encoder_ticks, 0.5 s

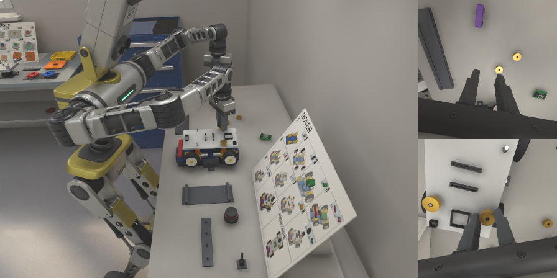R joints 101 -11 -95 69 -77 88 -147, 409 130 115, 0 -1 -100, -71 70 -1, 24. L joints 114 83 -92 119 104 -108 -51, 330 360 181, 0 0 -100, 100 1 0, 26. Torso joints 370. Base. Camera 665 -789 753, -26 76 -59, 95 30 -3
3202,1926,972,2829,1169,3052,377,24,3348,2988,1004,3400,3232,824,1470,26,370,0,0,2048

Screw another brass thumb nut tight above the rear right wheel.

3204,1925,961,2830,1176,3042,572,0,3347,2988,1004,3399,3232,824,1469,26,370,0,0,2048
